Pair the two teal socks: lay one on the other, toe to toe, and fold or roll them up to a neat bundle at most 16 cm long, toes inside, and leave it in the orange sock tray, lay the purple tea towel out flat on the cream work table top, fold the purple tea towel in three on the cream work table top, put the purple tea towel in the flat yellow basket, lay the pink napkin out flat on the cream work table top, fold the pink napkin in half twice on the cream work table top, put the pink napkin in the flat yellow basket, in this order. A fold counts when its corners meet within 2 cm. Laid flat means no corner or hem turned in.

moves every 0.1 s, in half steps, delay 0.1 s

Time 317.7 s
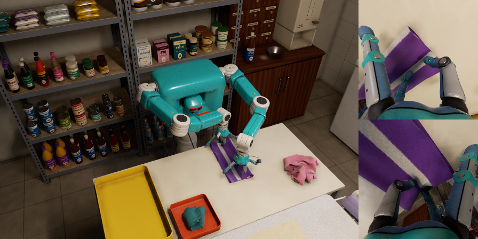C540 R558823577501600495470505595016t500488624i596500609m500517624r403500608e497755543 L577815517501600500530500405033t500523624i595500610m500476623r404500608e608758583

Rt500509495i496500503m500485494r504500504
Ri493500505m500486494r507500505
Ri495500504r506500505
Ri495500504r505500504
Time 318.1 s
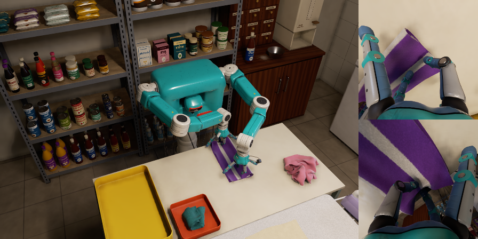C540 R558823577501600495470505595004t500493622i591500613m500510621r409500613e497755543 L577815517501600500530500405033t500523624i595500610m500476623r404500608e608758583

Ri494500504r506500504
Lt500501499
Ri494500504r506500504 L500502500502500501500
Ri494500503r506500503 L501510496t500501500
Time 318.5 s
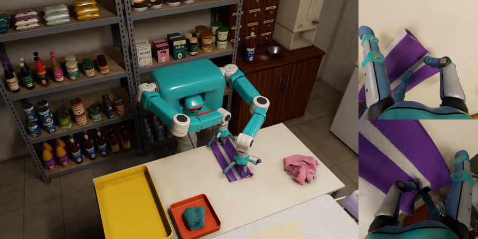C540 R558823577501600495470505595004t500493622i585500617m500510621r415500617e497755543 L577815517501600500530500405033t500524623i595500610m500476623r404500608e608758582

Ri494500503r506500503 L502516492504500501500
L502518492506500502500
Ri495500502r505500502 L500516494
L500514494503500503500
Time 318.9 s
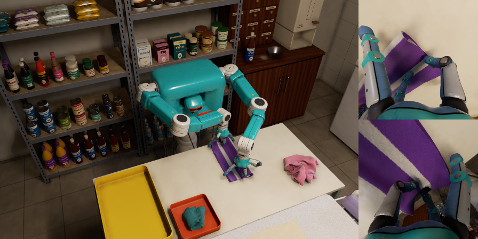C540 R558823577501600495470505595004t500493622i579500620m500510621r421500620e497755543 L577818516499600504530504405034t500524623i595500610m500476623r404500608e605759581

L501508498
L500500500500500500500
hold
hold
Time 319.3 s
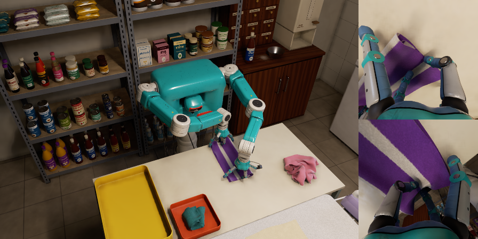C540 R558823577501600495470505595004t500493622i575500622m500510621r424500621e497755543 L578821515498600505530505405034t500524623i595500610m500476623r404500608e602760581

L499500502
L499504502
L499508502
L499508502
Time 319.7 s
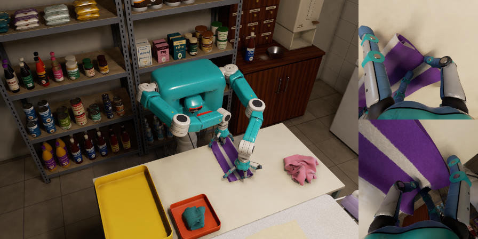C540 R558823577501600495470505595004t500493622i575500622m500510621r424500621e497755543 L578821515499600505530505405034t500524623i595500610m500476623r404500608e602761581

L499506502
L499502502
L499500502
L499500502
hold
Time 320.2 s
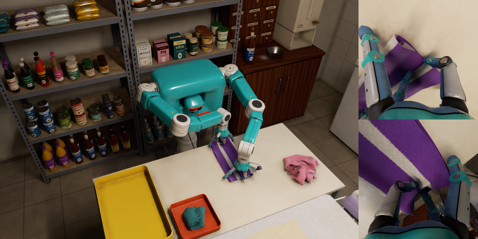C540 R558823577501600495470505595004t500493622i575500622m500510621r424500621e497755543 L578823515499600505530505405034t500524623i595500610m500476623r404500608e602761581

hold
R500496500 Lt500495500m500504500
R501492496
R502490492502500501500 Lt500496500m500505500
R503490488 Lt500496500m500505500
R503492488502500501500 Lt500496500m500505500
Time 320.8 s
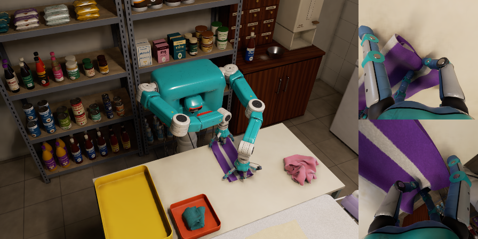C540 R559822575501600496470504595004t500493622i575500622m500510621r424500621e497755543 L578823515499600505530505405026t500519623i595500610m500479623r404500608e602762581

R505490491504500501500 Lt500496500m500506500
R505492491504500501500 Lt500495500m500506499
R503494490504500501500 Lt500495500m500507499
R502496492 Lt500494500m500507499
